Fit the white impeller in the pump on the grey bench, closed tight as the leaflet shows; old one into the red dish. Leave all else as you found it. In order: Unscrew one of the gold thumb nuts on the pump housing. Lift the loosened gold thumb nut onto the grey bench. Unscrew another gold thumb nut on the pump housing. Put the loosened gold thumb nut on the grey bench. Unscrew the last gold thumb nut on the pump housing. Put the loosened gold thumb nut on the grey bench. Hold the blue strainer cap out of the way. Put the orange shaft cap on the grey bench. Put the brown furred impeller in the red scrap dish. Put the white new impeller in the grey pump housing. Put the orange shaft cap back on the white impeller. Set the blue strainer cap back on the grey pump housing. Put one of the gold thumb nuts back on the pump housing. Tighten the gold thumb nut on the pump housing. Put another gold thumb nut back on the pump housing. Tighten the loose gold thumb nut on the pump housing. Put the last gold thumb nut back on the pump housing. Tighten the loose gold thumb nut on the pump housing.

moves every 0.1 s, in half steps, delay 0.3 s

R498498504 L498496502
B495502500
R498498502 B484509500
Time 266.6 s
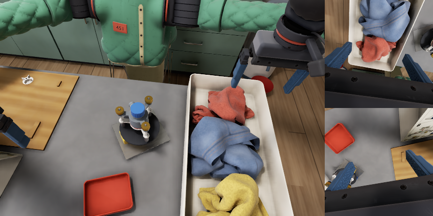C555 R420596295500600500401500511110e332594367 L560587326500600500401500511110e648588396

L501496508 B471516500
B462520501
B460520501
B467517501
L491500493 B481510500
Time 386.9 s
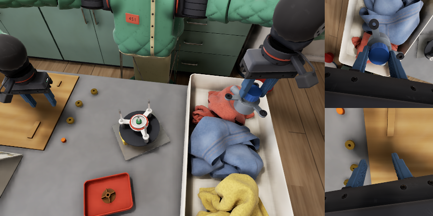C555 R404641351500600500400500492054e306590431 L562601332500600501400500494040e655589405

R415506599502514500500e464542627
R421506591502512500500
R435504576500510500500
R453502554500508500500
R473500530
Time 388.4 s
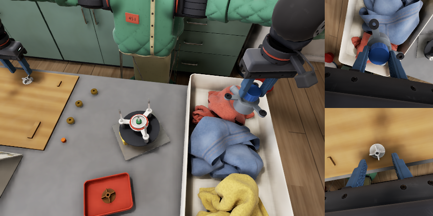C555 R370645389500600500401500511054e289608484 L561600332500600501400500494040e655589405

R502510500
R504524496
R504534496
R502538498
R500530500
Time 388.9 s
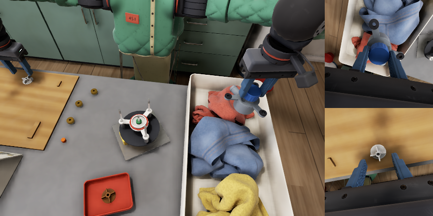C555 R371647389500600500401500511054e289608483 L562600332500600501400500494040e655589405

R502520502
R502508502
hold
hold
R500498502500500500460
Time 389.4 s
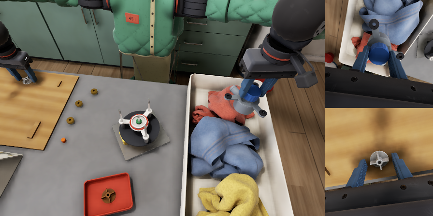C555 R371655388500600500401500511054e289609483 L561600332500600501400500494040e655589405

R500498502500500500460
R500498502500500500460
R502496502500500500461
hold
hold
hold
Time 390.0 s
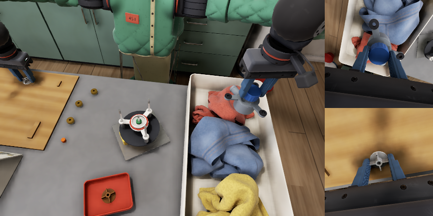C555 R371655388500600501401500511038e289609483 L562600331500600501400500494040e655589405

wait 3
R500490502
R500482502
R500474502
R502468500
R510460497
R523454490
R551452474e511458427
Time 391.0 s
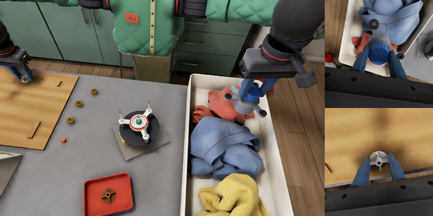C555 R371651388500600500401500511038e289609483 L562601332500600501400500494040e655589405

R580452461
R601454451
R609456448
R611456446e546436366
R611456446
